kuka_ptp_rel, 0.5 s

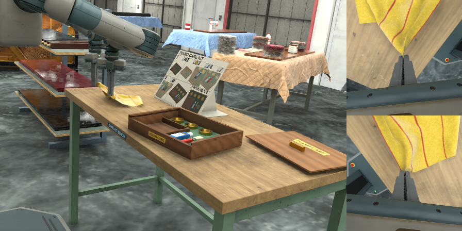R joints 70 16 -94 107 68 -87 42, 486 15 69, 1 0 -100, 77 -63 0, 3. L joints 76 47 -102 119 70 -75 24, 490 226 69, 0 0 -100, -79 -62 0, 3. Torso joints 842. Base. Camera -317 -1676 526, 55 79 -28, 83 -55 9

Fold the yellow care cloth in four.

R: PTP_REL {A1 -2.76, A2 -0.23, A3 -1.44, A4 0.47, A5 -3.12, A6 0.59, A7 3.59}
R: GRIP(4.4)
L: PTP_REL {A1 -3.44, A2 0.07, A3 -0.93, A4 0.86, A5 -4.40, A6 1.09, A7 4.46}
L: GRIP(0.0)
